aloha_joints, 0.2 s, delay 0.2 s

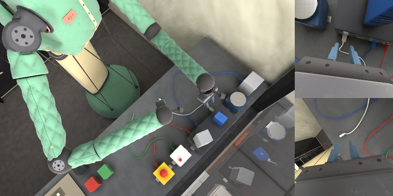R joints 46 47 -63 108 84 -79 5, 659 -152 147, -20 40 -90, 68 -60 -42, 31. L joints 32 3 -30 84 15 -90 11, 878 -11 101, 32 -11 -94, -34 -94 0, 33. Torso joints 900. Base. Camera 825 -440 1336, -22 24 -95, 89 44 -9
[0.558, 0.059, -0.524, 1.464, 0.262, -1.571, 0.193, 0.30, 0.805, 0.815, -1.106, 1.877, 1.464, -1.385, 0.090, 0.28, 0.900, 0.000, 0.000, 0.000]

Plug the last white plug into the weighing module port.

[0.558, 0.059, -0.524, 1.465, 0.261, -1.572, 0.193, 0.30, 0.872, 0.761, -1.211, 1.868, 1.414, -1.515, -0.222, 0.28, 0.900, 0.000, 0.000, 0.000]
